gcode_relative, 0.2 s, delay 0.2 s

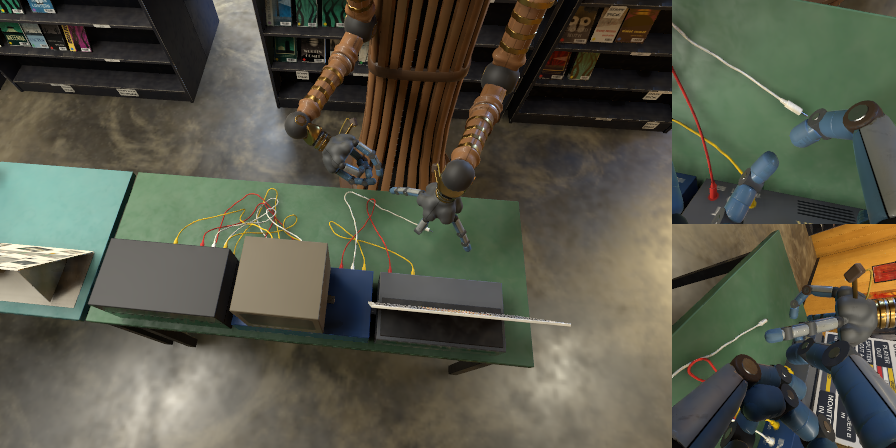R 436 -129 966, 31 86 -40, 87 -9 49, 0, tips 0 17 153, 17 0 179, 0 -24 111, -17 0 179. L 538 55 889, 0 -9 -100, -82 57 -5, 25, tips 0 22 162, 146 0 157, 0 -22 162, -145 0 158. Base. Camera 1105 -147 2061, -41 -7 -91, -11 99 -3

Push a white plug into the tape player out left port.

T1 M100 (thumb) 0.0 -0.1 0.9
T2 G91 G1 X0.5 Y7.4 Z-6.5 A1.4 B0.1 C2.2 S24.5
